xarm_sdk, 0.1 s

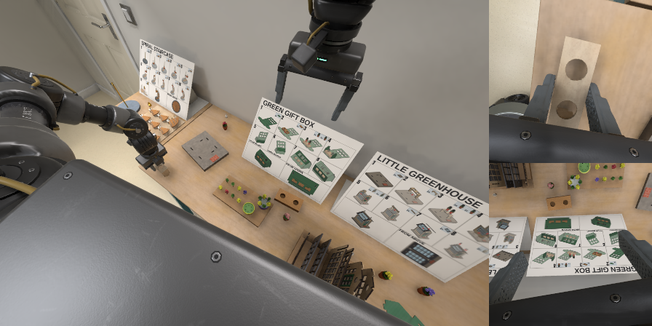R 454 48 515, 0 0 -100, 0 100 0, 110. L 360 585 47, 5 20 -98, 97 -23 0, 36. Base. Head 25 57. Camera 113 30 782, 49 23 -84, 43 -90 0
right.set_servo_cartesian([454.2, 48.4, 514.5, -180.0, 0.0, 180.0])
right.set_gripper_position(850)
left.set_servo_cartesian([359.5, 585.2, 46.6, -180.0, -11.8, 76.8])
left.set_gripper_position(276)
base.move(0.0, 0.0, 0.0)
head.move(25.4, 57.3)

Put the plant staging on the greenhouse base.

left.set_servo_cartesian([360.5, 583.6, 60.3, -180.0, -11.8, 76.9])
left.set_gripper_position(211)
base.move(0.1, 0.0, 0.0)
